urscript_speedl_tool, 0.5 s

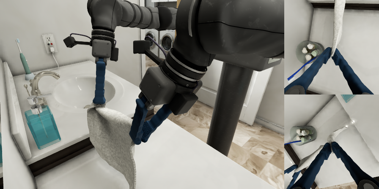R -132 242 428, -12 93 -36, -20 33 92, 3. L -12 244 274, -42 90 15, 76 26 60, 2. Camera 1301, -1 47 88, 100 3 0

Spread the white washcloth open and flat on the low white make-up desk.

speedl(in_tool([-0.064, 0.047, 0.053, 0.00, 0.00, -0.01]), a=5) # right
rq_move(255) # right
speedl(in_tool([-0.022, 0.078, 0.056, 0.00, 0.00, 0.00]), a=5) # left
rq_move(255) # left
